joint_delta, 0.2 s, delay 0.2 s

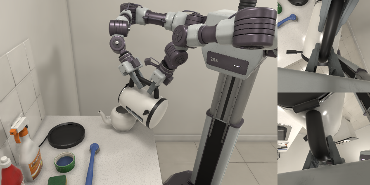R joints 108 77 -114 118 -52 34 45, 389 -251 292, -5 69 -72, -100 -9 -2, 24. L joints 107 -7 -104 105 -46 0 -60, 383 -212 284, 2 -44 -90, -100 -9 2, 23. Torso joints 942. Camera 1037 280 740, -66 -57 -49, -67 74 5

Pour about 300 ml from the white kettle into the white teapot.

R502503501501498500502476 L502502502504499499504477
